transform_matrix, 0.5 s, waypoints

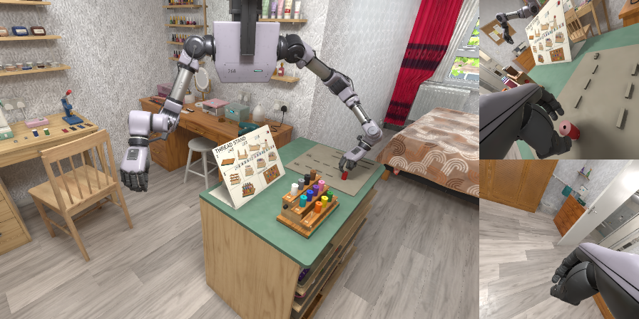R 530 -409 1007, 0 0 -100, 99 -14 0, 3, tips 15 37 125, 21 56 125, 5 55 125, -12 57 122, -30 57 109. L 192 552 812, 0 0 -100, -17 98 0, 38, tips 15 -20 124, 23 -73 126, 5 -73 126, -11 -40 66, -27 -38 59. Base. Camera 1251 -177 1510, -86 11 -49, 12 99 2
right matrix: 0.137 0.991 -0.003 0.530 0.991 -0.137 0.003 -0.409 0.002 -0.004 -1.000 1.007; gripper: 0.003; thumb: 0.015 0.037 0.125; index: 0.021 0.056 0.125; middle: 0.005 0.055 0.125; ring: -0.012 0.057 0.122; little: -0.030 0.057 0.109
left matrix: -0.985 -0.175 0.001 0.192 -0.175 0.985 -0.001 0.552 -0.001 -0.001 -1.000 0.812; gripper: 0.038; thumb: 0.015 -0.020 0.124; index: 0.023 -0.073 0.126; middle: 0.005 -0.073 0.126; ring: -0.011 -0.040 0.066; little: -0.027 -0.038 0.059
base: 0.000 0.000 0.000

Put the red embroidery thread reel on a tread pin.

right matrix: 0.137 0.991 -0.003 0.529 0.991 -0.137 0.003 -0.409 0.003 -0.004 -1.000 1.007; gripper: 0.004; thumb: 0.015 0.038 0.124; index: 0.021 0.057 0.126; middle: 0.005 0.056 0.125; little: -0.030 0.058 0.109
left matrix: -0.984 -0.180 0.001 0.193 -0.180 0.984 -0.001 0.550 -0.001 -0.002 -1.000 0.789; thumb: 0.015 -0.020 0.125; index: 0.023 -0.074 0.126; little: -0.027 -0.038 0.058
